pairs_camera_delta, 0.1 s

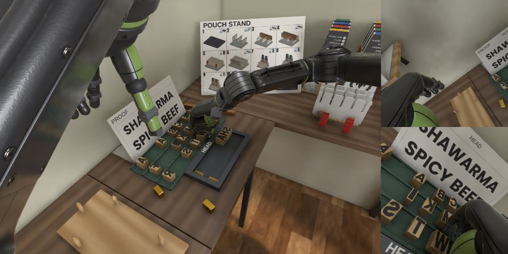R 38 16 731, 3 75 66, -85 -33 41, 19, tips 15 23 124, 16 71 125, 7 44 74, -10 40 66, -21 39 59. L -93 -17 284, 7 77 64, 85 29 -44, 96, tips 15 12 123, 21 -106 124, 4 -106 125, -13 -107 122, -28 -104 102. Base. Camera 514, -7 -77 -64

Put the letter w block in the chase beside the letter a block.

R: position x=+0 y=+0 z=+1 rotation rx=+0.1 ry=+0.0 rz=+0.1 grip=-4 thumb thumb_x=+0 thumb_y=+5 thumb_z=-1 index index_x=+0 index_y=-4 index_z=-1 middle middle_x=+0 middle_y=+0 middle_z=-1 ring ring_x=+0 ring_y=+0 ring_z=-1 little little_x=+0 little_y=+0 little_z=-1 | L: position x=+0 y=+0 z=+0 rotation rx=+0.1 ry=+0.0 rz=+0.0 | base forward=+0 left=+0 turn_left=+0.0
